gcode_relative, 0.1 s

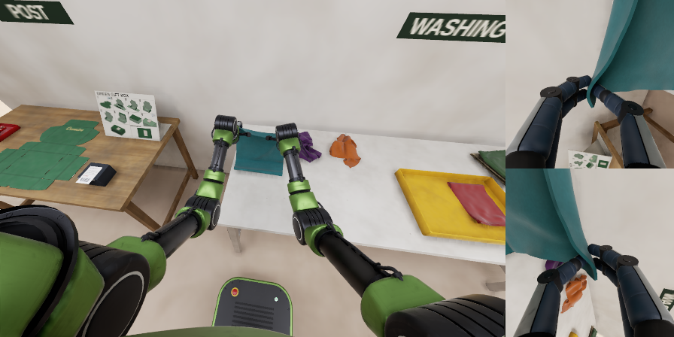R 817 -56 259, 91 -5 -40, 40 -3 92, 0, tips 0 -8 146, 12 6 148, -12 8 148. L 825 187 267, 91 -4 -40, -40 1 -92, 0, tips 0 10 146, 12 -6 148, -12 -8 148. Base. Head 8 52. Camera 110 11 861, 61 9 -79, 14 -99 0

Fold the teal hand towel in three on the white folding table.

T1 G91 G1 X5.2 Y0.2 Z-4.5 A0.0 B-0.2 C-0.5 S0.0
T2 G91 G1 X4.7 Y0.0 Z-4.5 A0.1 B-0.8 C0.0 S0.0
